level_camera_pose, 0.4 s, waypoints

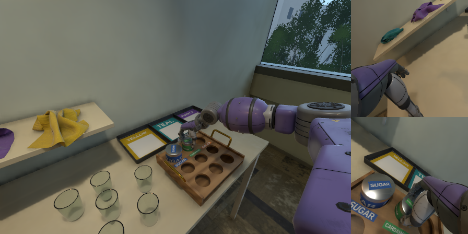R 59 448 547, 0 100 0, -65 0 76, 45, tips 16 16 124, 24 76 125, 7 77 125, -10 43 56. L -534 319 -172, 0 100 0, 66 0 -75, 96, tips 15 12 123, 21 -106 124, 4 -106 125, -13 -107 122. Base. Head -41 29. Camera 1322, 0 49 87, 100 0 0
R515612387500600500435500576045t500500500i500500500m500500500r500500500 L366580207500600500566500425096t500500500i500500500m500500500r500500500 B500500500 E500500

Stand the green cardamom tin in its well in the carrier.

R515613387500600500435500576030t500514498i499493499m500492498
